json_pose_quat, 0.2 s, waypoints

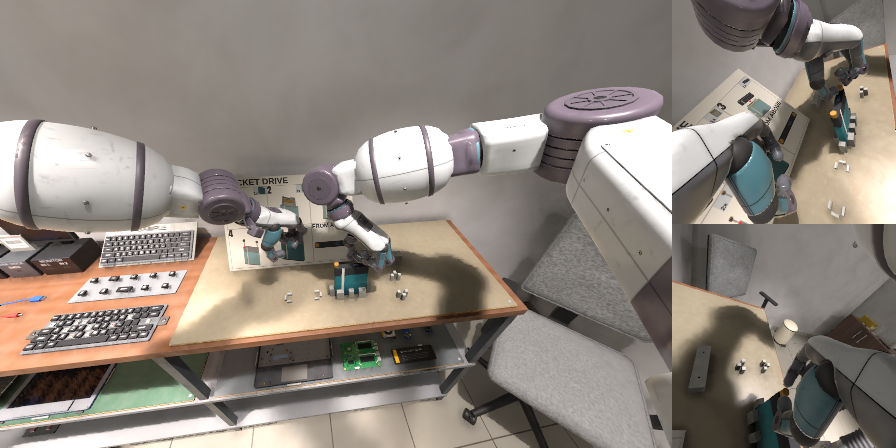R 582 -209 132, -1 2 -100, -70 -71 -1, 7, tips 24 39 133, 26 77 135, 9 54 92. L 676 -9 145, 0 0 -100, -60 80 0, 13, tips 24 -34 133, 26 -82 135, 9 -54 93. Camera 204 -22 587, 77 -21 -61, -26 -97 0
{"right": {"position": [0.582, -0.209, 0.132], "rotation": [0.005, -0.925, 0.380, 0.007], "gripper": 0.007, "thumb": [0.024, 0.039, 0.133], "index": [0.026, 0.077, 0.135], "middle": [0.009, 0.054, 0.092]}, "left": {"position": [0.676, -0.009, 0.145], "rotation": [0.001, 0.316, -0.949, 0.000], "gripper": 0.013, "thumb": [0.024, -0.034, 0.133], "index": [0.026, -0.082, 0.135], "middle": [0.009, -0.054, 0.093]}}

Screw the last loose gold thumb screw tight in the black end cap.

{"right": {"position": [0.582, -0.210, 0.132], "rotation": [0.000, -0.961, 0.278, -0.002], "gripper": 0.003, "thumb": [0.024, 0.042, 0.133], "index": [0.026, 0.074, 0.135]}, "left": {"position": [0.676, -0.010, 0.145]}}
